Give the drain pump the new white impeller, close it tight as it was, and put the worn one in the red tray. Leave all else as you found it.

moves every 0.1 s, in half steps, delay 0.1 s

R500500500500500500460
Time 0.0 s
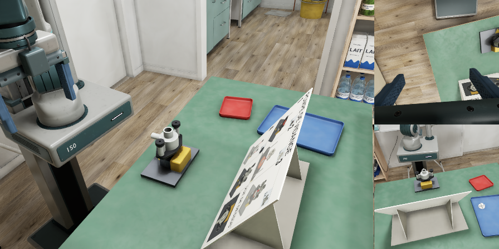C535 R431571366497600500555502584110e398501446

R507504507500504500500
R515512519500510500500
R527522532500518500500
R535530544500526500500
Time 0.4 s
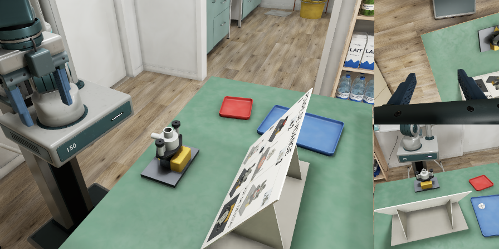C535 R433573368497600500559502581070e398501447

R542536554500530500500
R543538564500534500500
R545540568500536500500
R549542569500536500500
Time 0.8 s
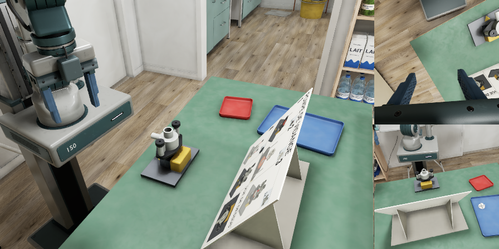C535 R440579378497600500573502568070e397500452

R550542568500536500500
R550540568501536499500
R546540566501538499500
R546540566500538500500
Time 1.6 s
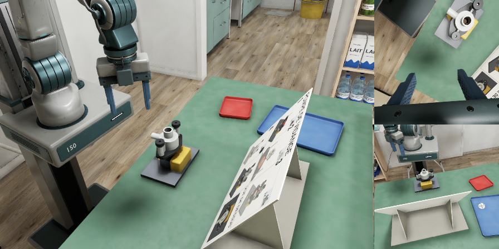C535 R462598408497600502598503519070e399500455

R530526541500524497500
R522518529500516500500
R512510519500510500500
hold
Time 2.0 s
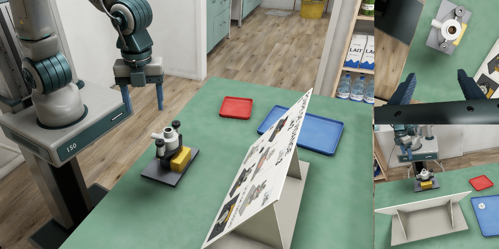C535 R468603416498600502600502504070e402501454

hold
hold
R500500500500500500472
R500502500500506500500
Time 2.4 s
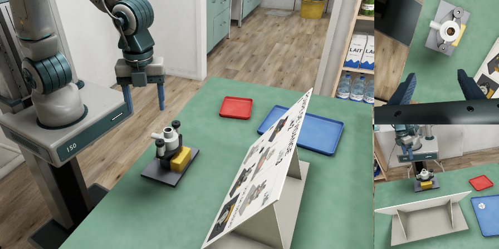C535 R468603416498600502600502503070e403501454

R501506501500514500500
R504510502500522500500
R503512503500528500500
R501516504500532500500
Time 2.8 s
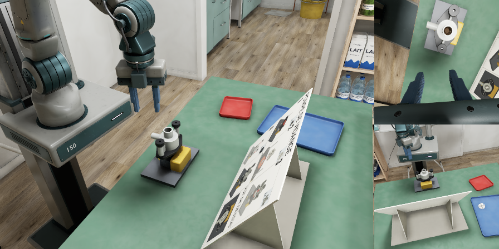C535 R469604417498600502600502492042e403501454

R501516504500536500500
R503518506500536500500
R504518507500538500500
R505518506500538500500
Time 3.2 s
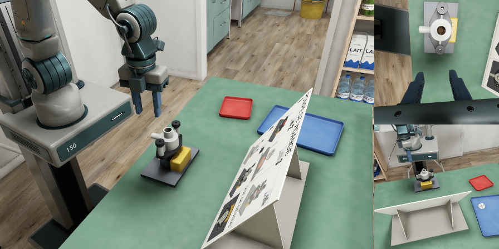C535 R469608418499600502594502467042e405501453

R506516503500538500500
R504518504500536500500
R504518504500536500500
R504518504500538500500
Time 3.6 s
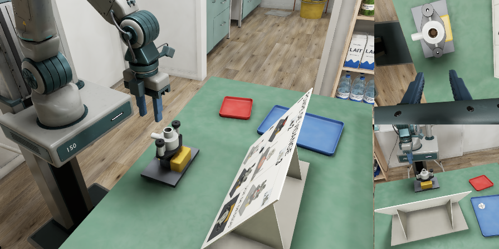C535 R470612419499600503582502443042e407502452

R506516503500538500500
R504516504499538499500
R504516504499536499500
R505516506500536500500
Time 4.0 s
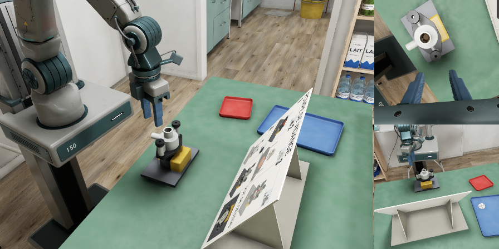C535 R472615420500600502566502425042e409502451

R505516506500538500500
R505518506500538500500
R504518504500538500500
R506518503500538500500
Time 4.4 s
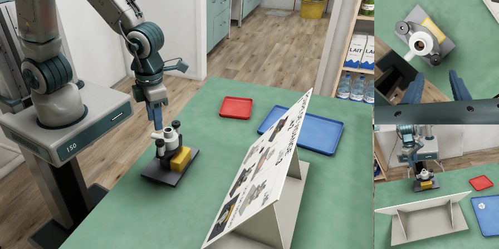C535 R473619421501600502541502409042e412503450

R504518504500536500500
R503518506500536500500
R504518504500536500500
R506516503500534500500
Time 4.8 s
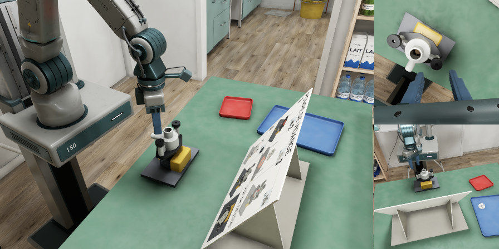C535 R474622422501600502515502401042e415504449

R503512503500528500500
R501508504499520499500
R501506501499514499500
hold
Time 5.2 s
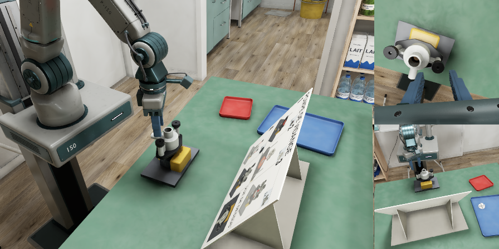C535 R475625423502600501497501400042e417504449

hold
hold
R499510499500504500494
R497520497500508500500
R496532498500512500500
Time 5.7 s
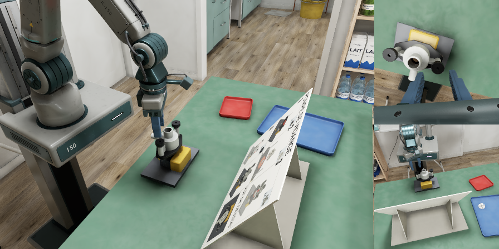C535 R475626422502600501494501400035e418505449

R496538501500512500500
R497538503500510500500
R500536503
R501528501501502499500
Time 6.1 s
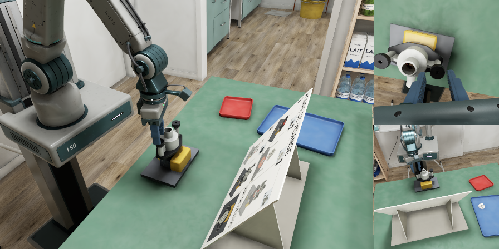C535 R474633422502600501486501401036e423507447

R501520499501502499500
R501508499500502500500
hold
hold
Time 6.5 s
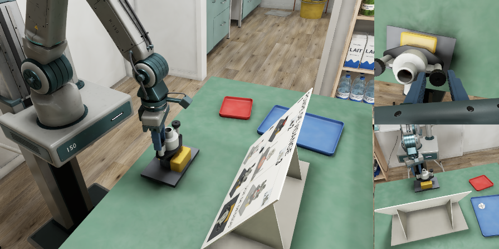C535 R475637422502600501484502401036e426508445

hold
R499498496500500500464
R500496494
hold
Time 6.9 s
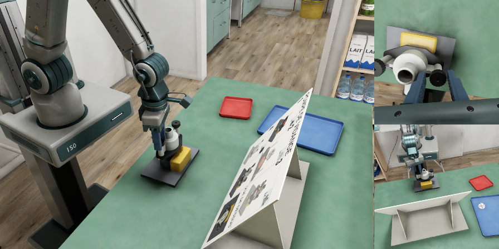C535 R475637422502600501484502401031e426508445

hold
hold
hold
R501496499500480500500
R501496499500456500500
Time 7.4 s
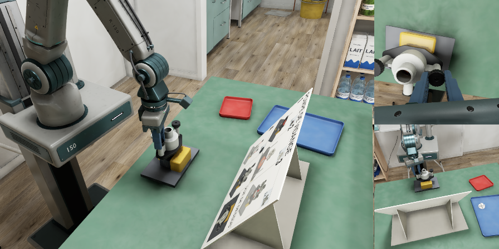C535 R474637422502600501485501401025e426508445

R499496499500434500500
R499496499500418500500
R499496499500402500500
R500496500500392500500
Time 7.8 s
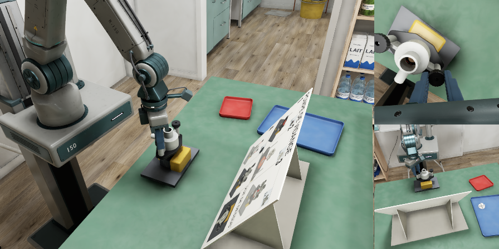C535 R474637422501600502534501406025e425508443

R499496499500388500500
R499496499500388500500
R499496499500388500500
R499496499500388500500
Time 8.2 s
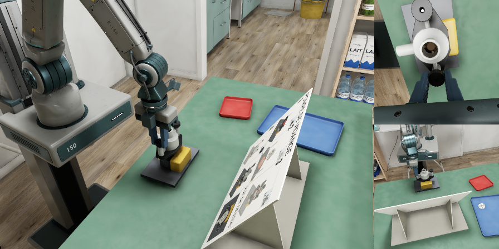C535 R474637422500600502591501458025e423508439

R499496499500386500500
R499496499500386500500
R499496499500388500500e484504471
R499496499500388500500
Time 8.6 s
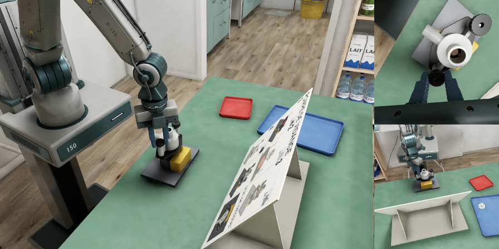C535 R473637421498600501593501537025e421509435

R499496499500388500500
R499496499500388500500
R499496499500388500500
R499496499500388500500e483510464
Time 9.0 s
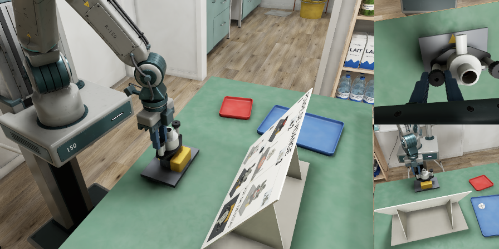C535 R474637421498600499538501592025e418510429

R499496499500388500500
R499496499500388500500
R499496499500386500500
R499496499500388500500e480516458
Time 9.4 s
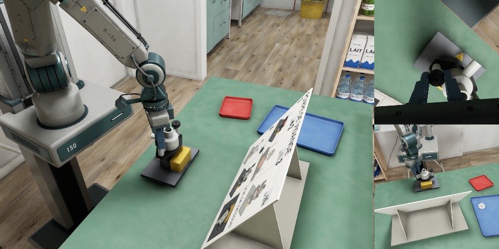C535 R474637420499600498469501595025e415513421

R499496499500388500500
R500496497500388500500
R499496496500388500500
R499496496500388500500e477528450
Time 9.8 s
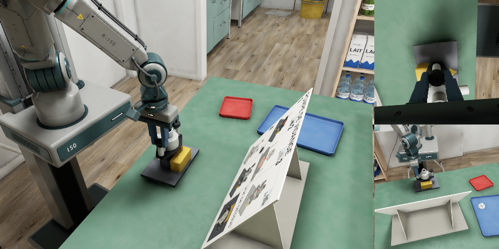C535 R475637421501600498406501535025e412517413

R499494496499386499500
R499494496499390499500
R500494497500402500500e482534454
R500494497500416500500
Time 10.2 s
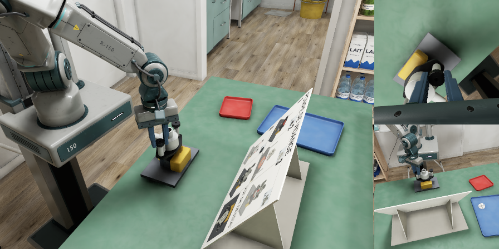C535 R475637421502600499409502458025e408523403

R500494497500436500500
R500494497499458499500
R500494497500478500500
hold
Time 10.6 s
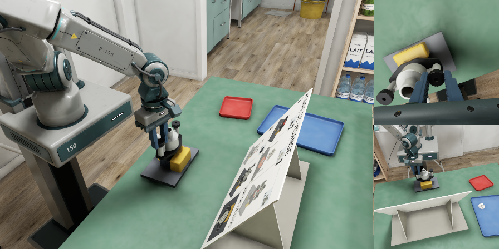C535 R475637421502600500433502426025e406528396

hold
hold
R500494497499520499515
R500496497500542500510
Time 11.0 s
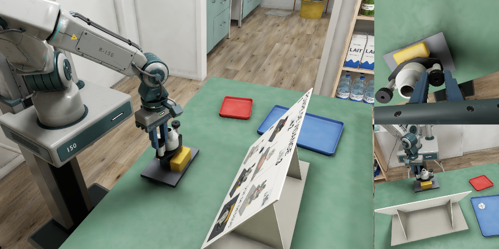C535 R475637421502600500434502425025e406529396

R499496499500564500500
R500500503500580500500
R500500503500594500500e514470539
R499500501500604500500
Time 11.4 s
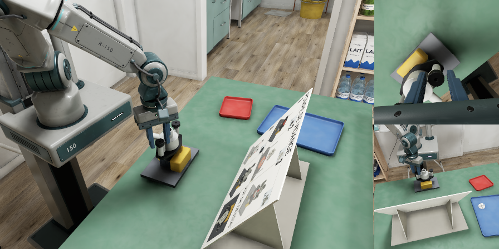C535 R475636420503600499410502457035e407524402

R500500500500606500500
R500498500500606500500
R499498501500608500500
R497500500500608500500
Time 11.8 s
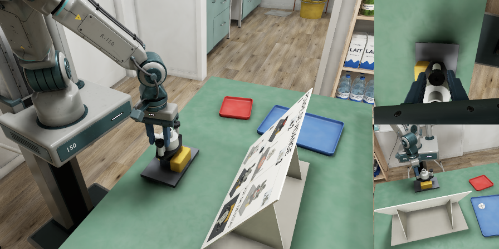C535 R474636420501600497408502538035e410517411

R500500500500608500500e516484537
R503500500500608500500
R501498499500606500500
R500498500500606500500
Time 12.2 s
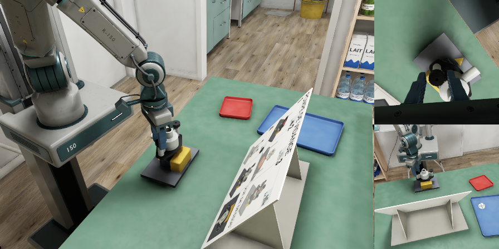C535 R474636420499600497461502592035e414513420

R500500500500608500500
R500500500500608500500
R499500499500606500500
R499498499500606500500
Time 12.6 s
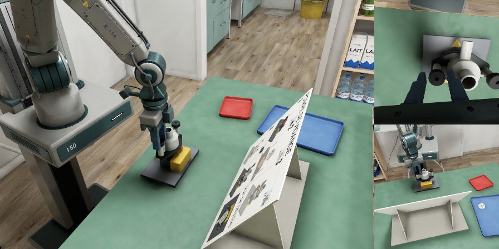C535 R473636420498600499527502596035e417510427

R500498500500608500500e508496520
R500498500500608500500
R499500499500608500500
R500500500500606500500
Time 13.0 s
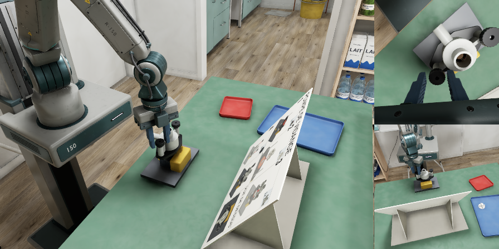C535 R473636421497600501591502542035e419509432

R500500500500606500500
R500500500500606500500
R500500500500596500500
R500500500499580499500
